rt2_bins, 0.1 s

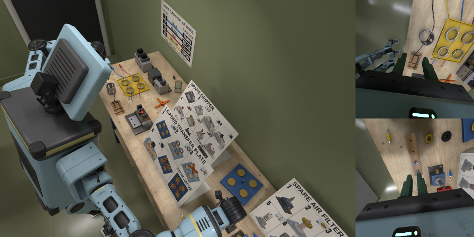R 294 -701 177, 0 1 -100, 98 -22 0, 13. L 401 325 172, 1 0 -100, 98 -21 1, 41. Base. Camera -39 -719 1170, 45 42 -79, 73 -68 6

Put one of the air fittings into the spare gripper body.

0 128 128 114 128 128 128 225 128 128 128 128 128 128 159 128 128 128
